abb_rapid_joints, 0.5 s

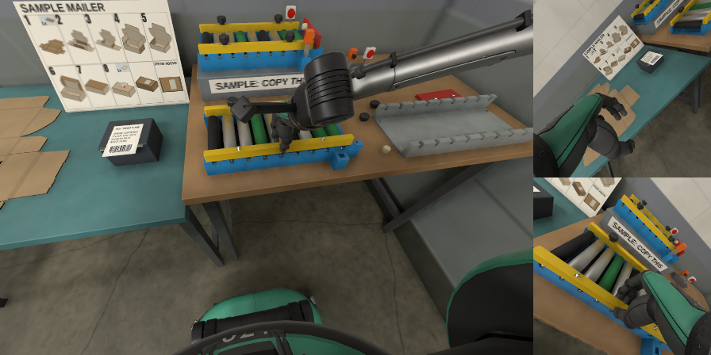R joints -43 134 53 133 61 -64 93, 460 -113 927, 3 -2 -100, 100 2 3, 10, tips 15 35 124, 24 60 125, 6 60 124, -11 43 56, -22 42 51. L joints 141 123 -85 108 97 -100 -23, 274 559 1063, 1 0 -100, -98 19 -1, 46, tips 15 -16 124, 24 -78 126, 7 -77 125, -10 -40 66, -22 -39 59. Torso joints 205. Base. Head -10 45. Camera 152 -14 1242, 57 -12 -82, -17 -98 3
T_ROB_R: MoveAbsJ [-43.1,133.9,52.9,132.7,60.7,-64.0,92.6], vmax, fine, tool0;
T_ROB_R: g_MoveTo 10.0;
T_ROB_R: Set_thumb [15.1,34.9,124.1];
T_ROB_R: Set_index [24.1,59.9,125.0];
T_ROB_R: Set_middle [5.6,60.0,124.2];
T_ROB_R: Set_ring [-10.5,42.9,55.7];
T_ROB_R: Set_little [-22.3,42.2,50.6];
T_ROB_L: MoveAbsJ [141.5,122.7,-85.5,107.9,96.9,-100.4,-22.6], vmax, fine, tool0;
T_ROB_L: g_MoveTo 46.1;
T_ROB_L: Set_thumb [15.2,-16.3,124.3];
T_ROB_L: Set_index [24.4,-77.7,125.8];
T_ROB_L: Set_middle [6.5,-77.0,125.1];
T_ROB_L: Set_ring [-9.7,-40.0,66.0];
T_ROB_L: Set_little [-21.6,-38.7,59.3];
Set_torso [205.2];
Set_base [0.0,0.0,0.0];
Set_head [-10.0,44.9];

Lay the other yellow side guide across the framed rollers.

T_ROB_R: MoveAbsJ [-43.6,134.0,52.4,132.8,59.7,-63.8,93.2], vmax, fine, tool0;
T_ROB_R: g_MoveTo 0.0;
T_ROB_R: Set_thumb [18.3,65.7,109.5];
T_ROB_R: Set_index [20.7,44.9,118.8];
T_ROB_R: Set_middle [5.2,47.5,118.1];
T_ROB_R: Set_ring [-10.7,43.0,55.3];
T_ROB_R: Set_little [-21.9,42.2,50.8];
T_ROB_L: g_MoveTo 45.8;
T_ROB_L: Set_thumb [15.4,-16.9,124.3];
T_ROB_L: Set_index [24.4,-77.8,125.8];
T_ROB_L: Set_middle [6.5,-76.9,125.1];
T_ROB_L: Set_ring [-9.7,-40.0,65.9];
T_ROB_L: Set_little [-21.3,-38.8,58.6];
Set_head [-10.1,44.9];
